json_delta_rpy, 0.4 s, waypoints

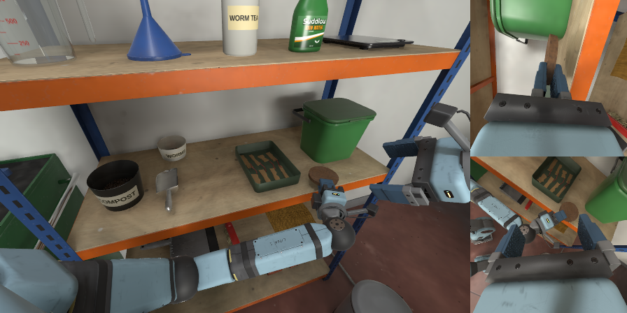R 545 -84 242, 34 75 -57, 91 -12 39, 94. L 677 -2 50, 96 28 0, 0 0 -100, 11. Camera 145 41 486, 72 38 -58, 46 -89 0

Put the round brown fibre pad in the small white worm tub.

{"right": {"position": {"x": -0.5, "y": -0.3, "z": 42.7}}, "left": {"position": {"x": 0.0, "y": -0.1, "z": 43.1}, "grip": 0.01}}
